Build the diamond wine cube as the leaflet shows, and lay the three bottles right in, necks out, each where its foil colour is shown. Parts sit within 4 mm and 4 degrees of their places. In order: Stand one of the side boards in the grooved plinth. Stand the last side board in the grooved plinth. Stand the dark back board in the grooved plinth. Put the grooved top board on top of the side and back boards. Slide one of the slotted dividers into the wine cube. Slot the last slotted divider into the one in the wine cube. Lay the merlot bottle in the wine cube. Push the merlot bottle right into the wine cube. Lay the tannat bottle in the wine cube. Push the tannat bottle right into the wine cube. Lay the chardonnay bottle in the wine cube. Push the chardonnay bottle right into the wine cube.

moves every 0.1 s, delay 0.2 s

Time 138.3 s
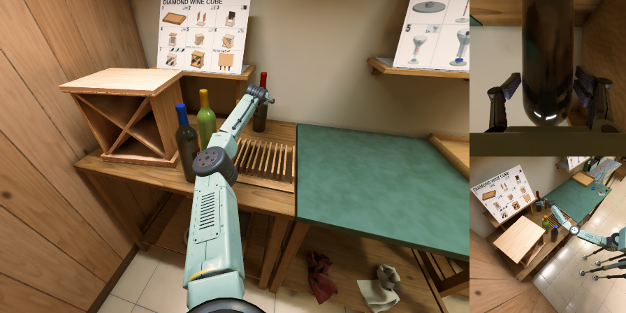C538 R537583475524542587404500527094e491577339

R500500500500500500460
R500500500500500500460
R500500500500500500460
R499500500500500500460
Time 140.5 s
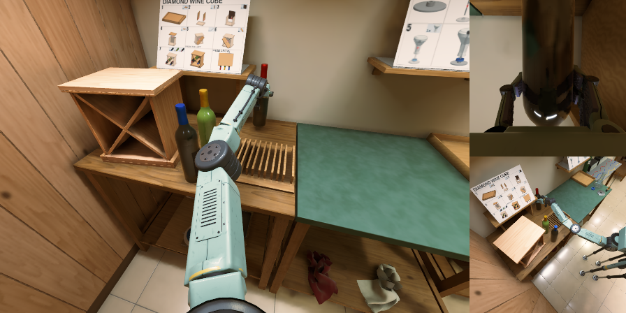C538 R537575475524542587404500526072e493571339

R502485491499497496500
R505471483498493493500
R507455476497490490500e490481497
R507450472497487488500e492478496
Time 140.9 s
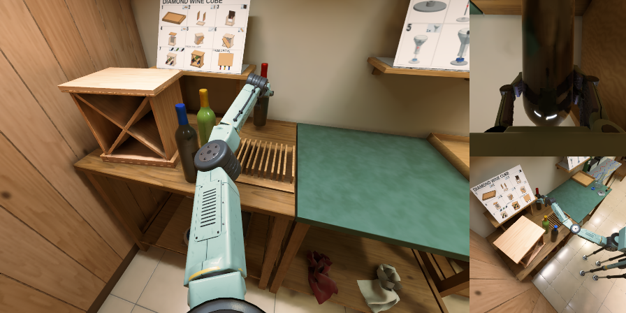C538 R537573474523543587403503525072e491571338

R503449470498485488500e493478496
R499450470499485488500e494478496
R493451471500485488500e492479494
R488452470502484487500e490480494
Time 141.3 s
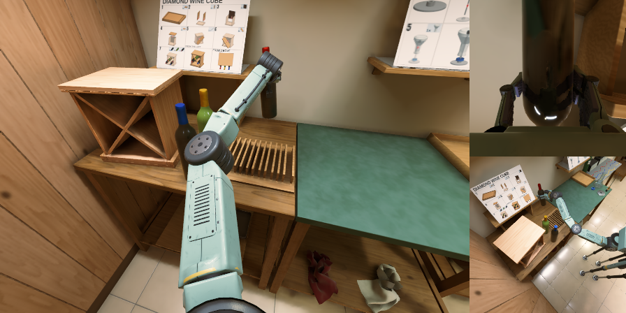C538 R540555463514544589402519506072e487563337

R481455469503484487500e485483493
R474457469503485487500e480486491
R468460469504487486500e474490490
R464464469506488485500e470496490
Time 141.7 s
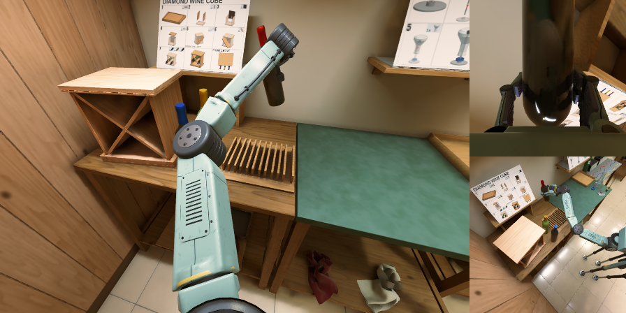C538 R536536450502540591408537485072e482555335

R460469469507489485500e467502489
R456473469508491485500e461507486
R452478469508493485500e459513485
R452483469509494485500e460517484
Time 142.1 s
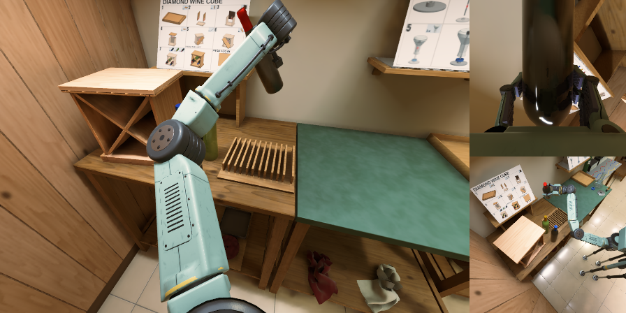C538 R521522437494534594421556475072e470553331

R452488467510494484500e460523482
R453492466510493485500e463526481
R453496464510493487500e466527480
R454499462510491487500e467530478
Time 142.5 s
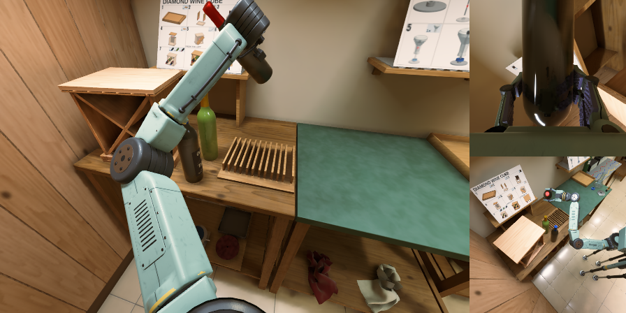C538 R502515424492523597437574477072e452561323

R455502461510489488500e474528480
R457503461509488489500e477524480
R456503461509486490500e479520480
R454501461509484491500
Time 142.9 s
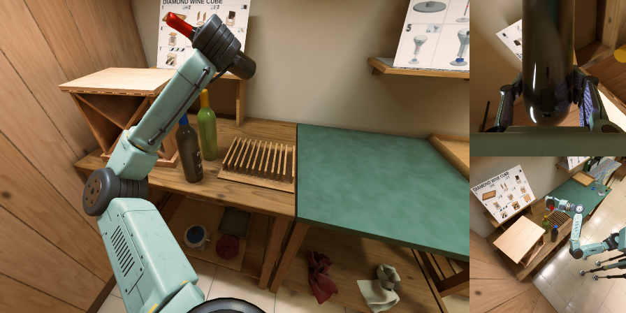C538 R483516408483511598453587482072e439573314

R453502462509484492500e485517481
R453499463509484492500e485517481
R450499464510484492500e486514479
R449499466510484491500e487515480
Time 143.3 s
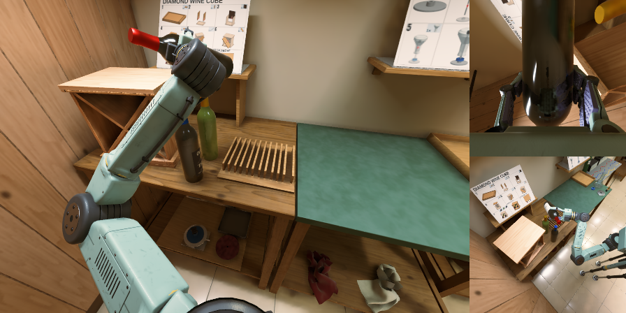C538 R465518391464503593466593484072e430581305

R449498467510485491500e488516480
R448499468510486491500e489516479
R447499468510487491500e489518477
R449501470510489491500e491522478
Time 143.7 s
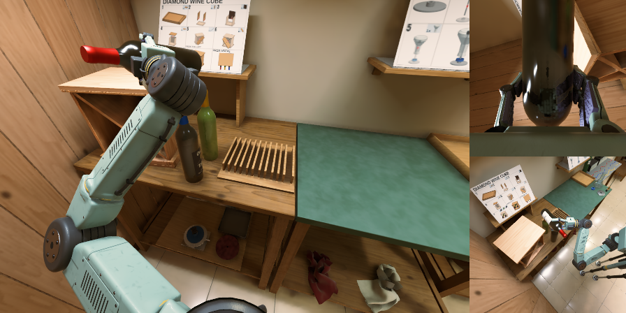C538 R444519377444497583479597490072e425587297

R450504471511490492500e495525480
R449507471512491491500e496529478
R451512472511493491500e499531478
R453518473511493491500e501534476
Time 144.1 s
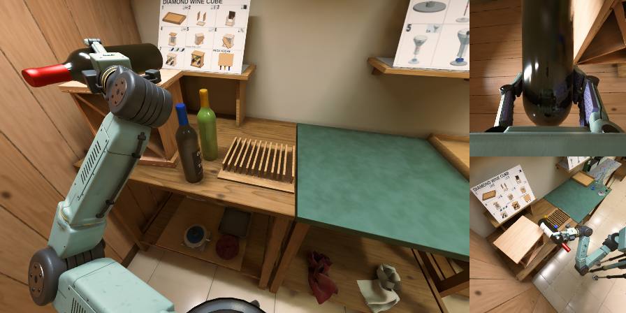C538 R422520364430493571491600501072e421596287

R459528479508494492500e505539477
R462536483506495493500e510541478
R468542490504496495500e514542480
R473545494502496496500e517540482
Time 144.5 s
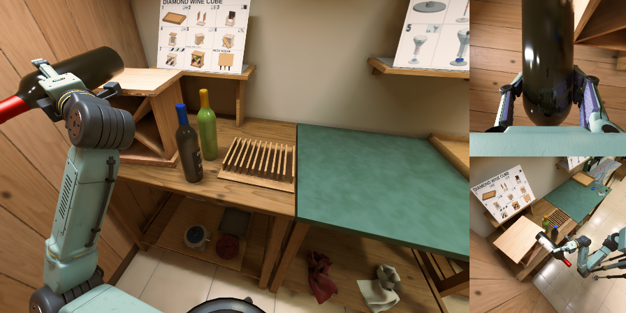C538 R402530354423493563503599513072e421610276

R477547499499497498500e518537483
R476548502497497499500e519535483
R475549504496497500500e520532484
R475546505495497502500e520528485
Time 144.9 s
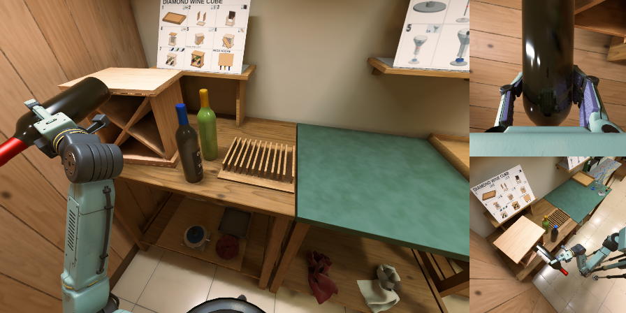C538 R389550351419497559507599514072e428628267

R474545506495498503500e520525487
R473544506495498503500e519522488
R477536505496498503500e515516491
R483527504498499502500e511511494
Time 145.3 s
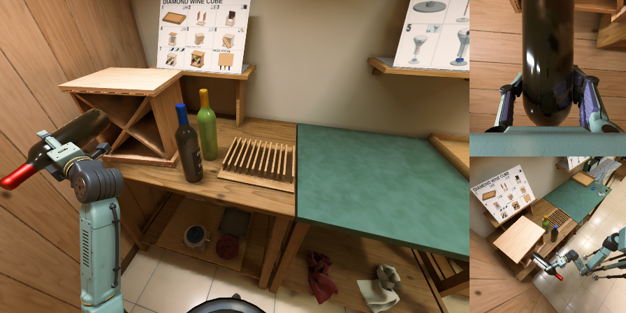C538 R377572353417500555503600504072e437640261

R492512502500500501500e506506497
R498501500e502502499
Re500501500
hold
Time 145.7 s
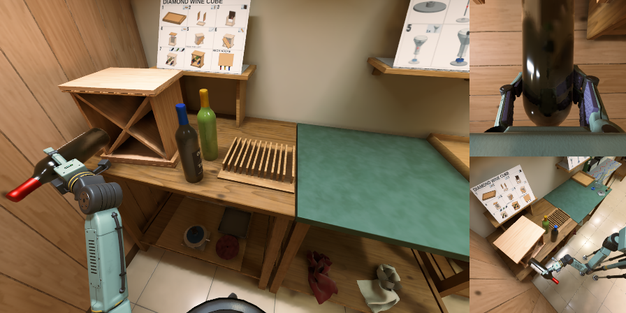C538 R369586355416501553500600497072e441645258

R501496500503500500500
hold
R501496499503500499500
R500497499503500499500
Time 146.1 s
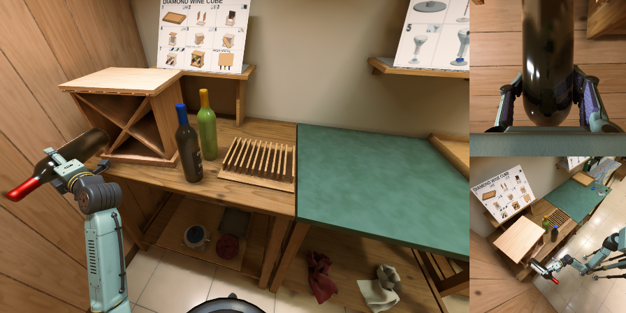C538 R370585355416501554499600498072e441645258

hold
R501497501503500500500
R502496510
R503497520503500500500
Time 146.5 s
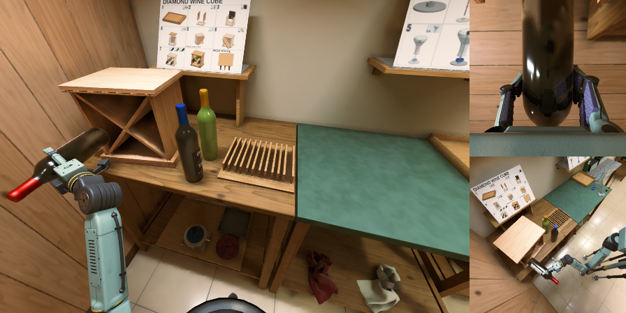C538 R369585355416501554500600499072e441645258

R505497531503500500500e493490519
R506497537503501500500
R506496540503501500500
R506497541503501500500e495486527
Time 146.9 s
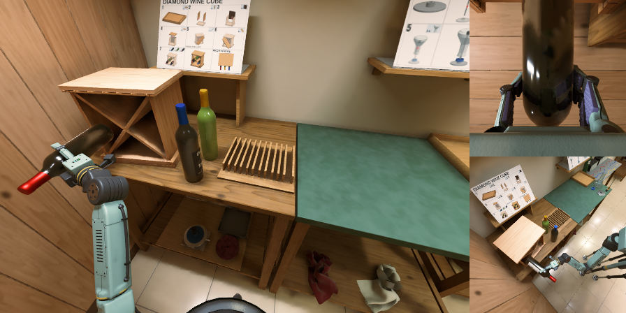C538 R370585364415500553500600500072e440643263

R505498536503501500500
R503500529
R501502524
R500504520
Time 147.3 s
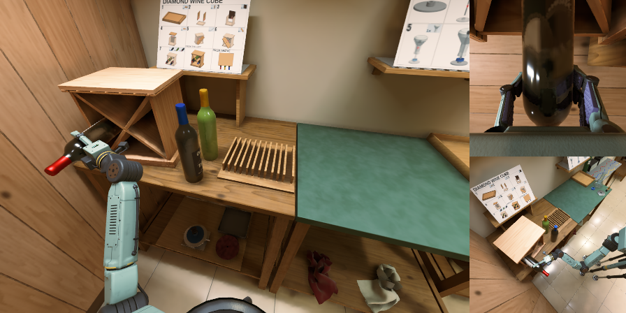C538 R372585381415499553500600501072e438637274

R499505518e500494509
R499505517
R499503514
R500502511
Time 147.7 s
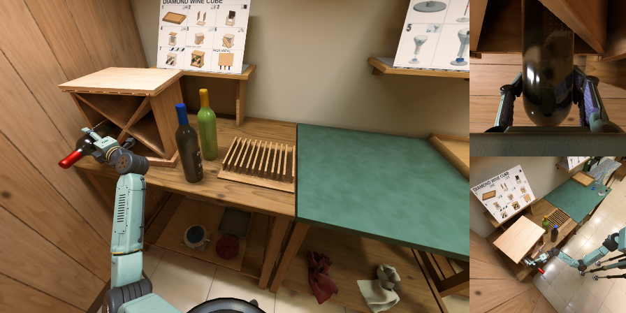C538 R372589391416499554500600502072e438634281

R500499505
hold
hold
hold
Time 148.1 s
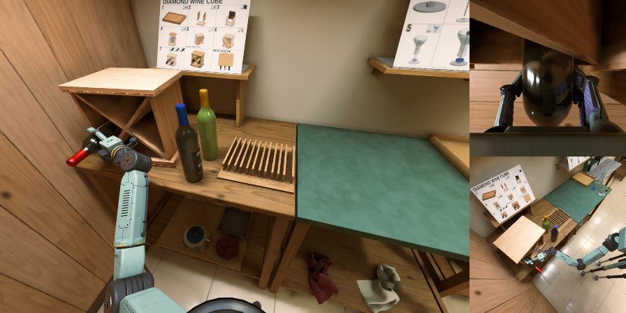C538 R372591396416499554500600501072e439633284

hold
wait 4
R500499499501500500521
hold
hold
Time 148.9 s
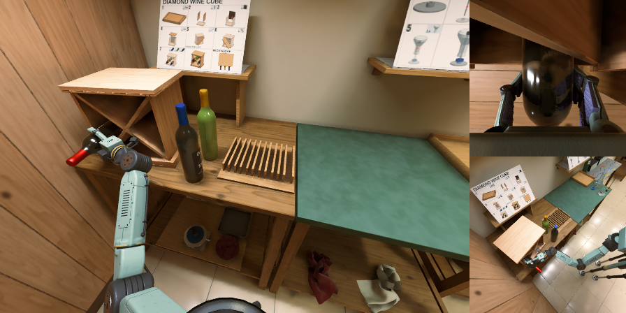C538 R372591396416499554500600501072e439633284

R501497500
hold
hold
hold
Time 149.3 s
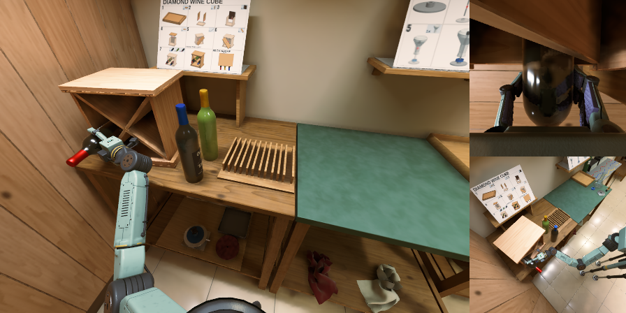C538 R371591396416499554499600501076e439633284

hold
hold
hold
R499501493
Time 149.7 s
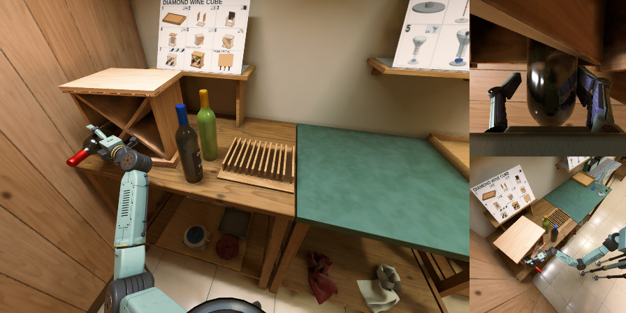C538 R372591396416498554499600502094e438633284

R498501481499500500500
R496500469e499512477
R495500458499499499500e500515470
R495497452e502516468
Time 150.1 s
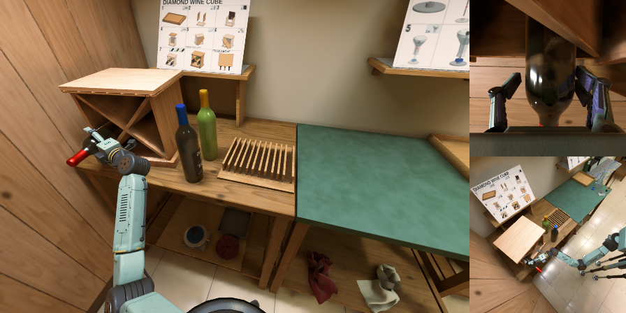C538 R371591391416499554499600502094e439635281

R495494449e504516467
R496491450e505514469
R496490449e506512470
R496485455e502506475
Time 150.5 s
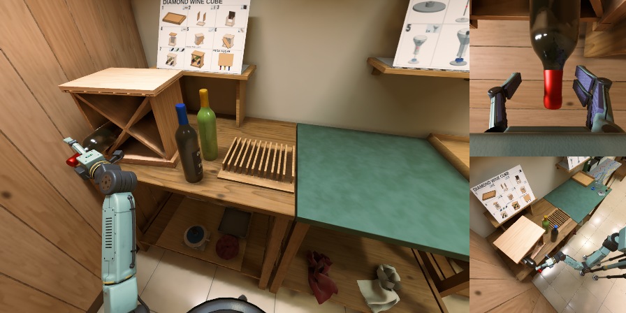C538 R369589370416500554500600501094e440641268

R497479468e494497484
R499477486
R501482504
R502489518
